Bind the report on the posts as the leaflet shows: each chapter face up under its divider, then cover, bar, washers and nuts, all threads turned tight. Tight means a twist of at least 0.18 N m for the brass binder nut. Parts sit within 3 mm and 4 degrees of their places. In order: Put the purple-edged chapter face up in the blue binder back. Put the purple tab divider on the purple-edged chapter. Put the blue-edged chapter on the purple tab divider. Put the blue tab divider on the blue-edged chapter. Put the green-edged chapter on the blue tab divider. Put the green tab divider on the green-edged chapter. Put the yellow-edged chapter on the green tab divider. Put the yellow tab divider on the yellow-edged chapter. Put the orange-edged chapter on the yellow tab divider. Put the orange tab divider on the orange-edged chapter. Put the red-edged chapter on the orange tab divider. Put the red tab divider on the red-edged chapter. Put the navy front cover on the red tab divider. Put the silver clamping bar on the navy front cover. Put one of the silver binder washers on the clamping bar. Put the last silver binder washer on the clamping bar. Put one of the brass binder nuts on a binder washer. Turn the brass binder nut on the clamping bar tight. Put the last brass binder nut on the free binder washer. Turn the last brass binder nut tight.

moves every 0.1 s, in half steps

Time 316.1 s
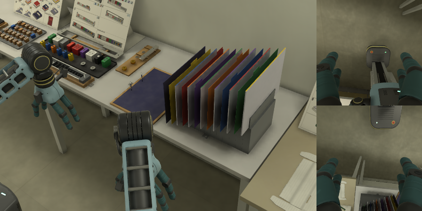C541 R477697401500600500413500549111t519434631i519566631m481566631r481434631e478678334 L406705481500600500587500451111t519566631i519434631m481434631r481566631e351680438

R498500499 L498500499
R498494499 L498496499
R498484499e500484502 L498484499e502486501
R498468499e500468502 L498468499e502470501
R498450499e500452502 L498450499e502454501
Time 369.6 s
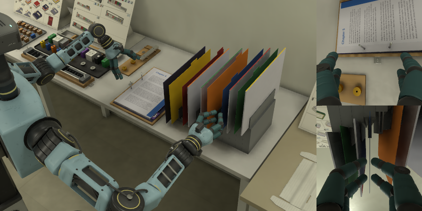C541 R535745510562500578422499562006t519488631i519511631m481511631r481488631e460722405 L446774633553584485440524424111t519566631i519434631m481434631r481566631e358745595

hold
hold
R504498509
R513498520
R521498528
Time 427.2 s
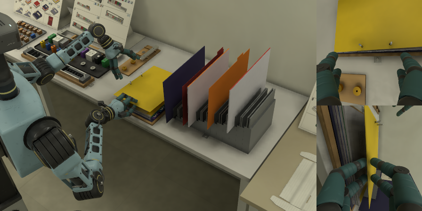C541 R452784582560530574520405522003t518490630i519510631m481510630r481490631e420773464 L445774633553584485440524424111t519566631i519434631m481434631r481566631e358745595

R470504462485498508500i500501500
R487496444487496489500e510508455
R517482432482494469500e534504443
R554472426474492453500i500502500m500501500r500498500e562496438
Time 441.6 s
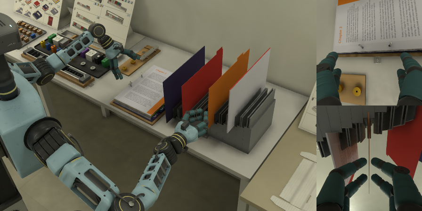C541 R523750519562500578422499562006t519488631i519511631m481511631r481488631e459732408 L446774633553584485440524424111t519566631i519434631m481434631r481566631e358746595

R500498498
R498498499500500500500
hold
R500498500
R507498511
R515498521
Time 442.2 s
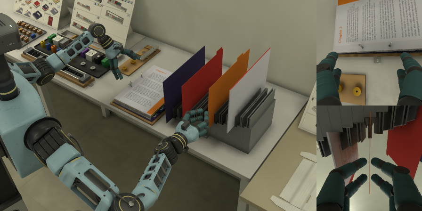C541 R523750519562500578422500562006t519488631i519511631m481511631r481488631e459732408 L446773633553584485440524424111t519566631i519434631m481434631r481566631e358745595

R521498530e514520534
R524498533e516518535
R524498533
R521498530
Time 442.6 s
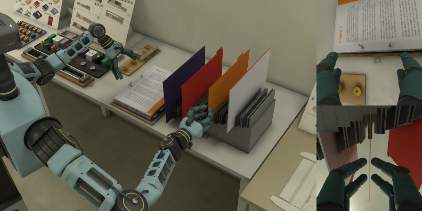C541 R528750525562500578422500562006t519488631i519511631m481511631r481488631e461735413 L446774633553584485440524424111t519566631i519434631m481434631r481566631e358746595

R515498519
hold
R500498502
Rt500505500i500495500m500495500r500505500
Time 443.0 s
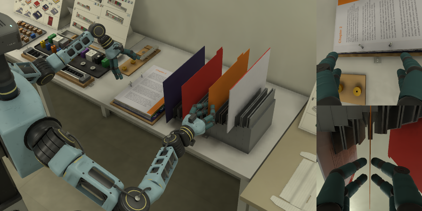C541 R530750527562500578422500562006t519488631i519511631m481511631r481488631e462737416 L446774633553584485440524424111t519566631i519434631m481434631r481566631e358746595

hold
Rt500505500i500494500m500495500r500505500
Rt500501499i500498499m500499499r500501499
R500494498t500507496i500487493m500488494r500512494
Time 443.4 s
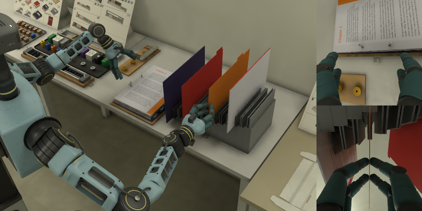C541 R530750527562500578422500562000t519493631i519508632m481508631r481492631e462737416 L445774633553584485440524424111t519566631i519434631m481434631r481566631e358746595

R500476498t500516490i500473482m500474483r500526483
R500450498501500498500t500524484i500463471m500464472r500536472
R499422496507500494500
R497400497512500491500t500522486
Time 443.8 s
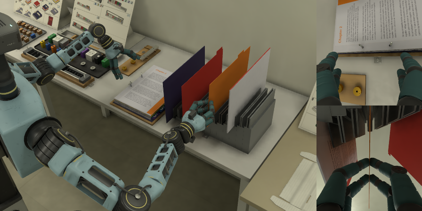C541 R530744527562499578422500562000t519495629i519506630m481505630r481495630e463733415 L446774633553584485440524424111t519566631i519434631m481434631r481566631e358746595

R498382499517500486500
R498368500521500483500
R498360500522500480500
R498356499524500480500e512482507
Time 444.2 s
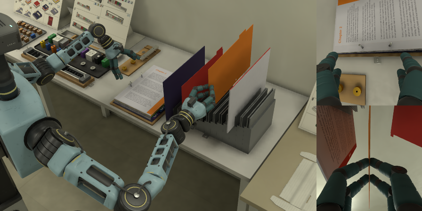C541 R530724527562487577422500562000t519495629i519506630m481505630r481495630e465730414 L446774633553584485440524424111t519566631i519434631m481434631r481566631e358746595

R496354499525500482500
R491360504525500484500
R464392523528498497500
R435434546529496512500
